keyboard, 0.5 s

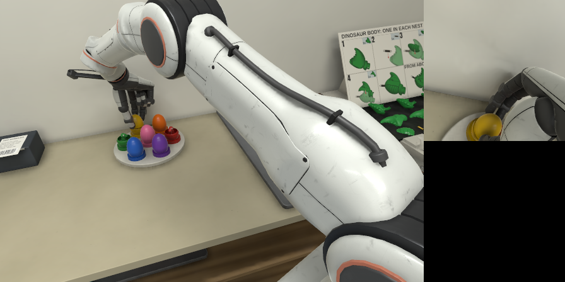R -292 444 844, 0 100 0, 16 0 99, 36, tips 22 36 177, 34 93 178, 9 94 178, -15 61 80, -31 59 73. Base. Camera 521, -3 55 84, 100 6 0

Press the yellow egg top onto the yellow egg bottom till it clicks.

> d2 f1 x15
